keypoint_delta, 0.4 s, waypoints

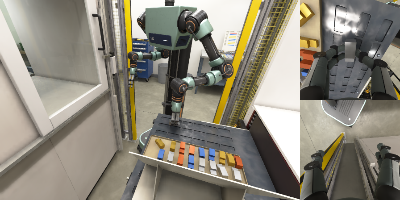R -137 505 1162, 0 100 0, -33 0 -94, 126, tips 0 -75 146, 12 74 147, -12 74 147. L 156 537 663, -1 100 0, 13 1 99, 20, tips 0 19 145, 12 -18 146, -12 -18 146. Base. Camera 620, 1 51 86, 100 -2 0

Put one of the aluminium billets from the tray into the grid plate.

R500500500t500500500i500500500m500500500 L517526522503500487498500517t500481492i500516494m500516494 B500500500
